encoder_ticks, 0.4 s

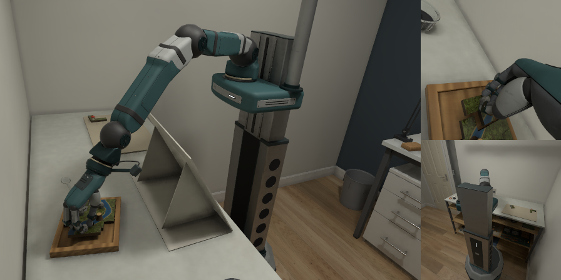R joints -26 75 59 8 0, 712 342 51, 2 1 -100, 89 45 2, 7, tips 15 33 125, 22 58 126, 4 54 126. Torso joints 784. Base. Camera 758 982 584, -47 -78 -42, -87 48 10
1747,2905,2717,2135,2044,7,15,33,125,22,58,126,4,54,126,784,0,0,2048

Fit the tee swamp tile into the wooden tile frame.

1749,2901,2729,2122,2060,0,15,40,123,21,52,124,4,53,125,784,0,0,2048
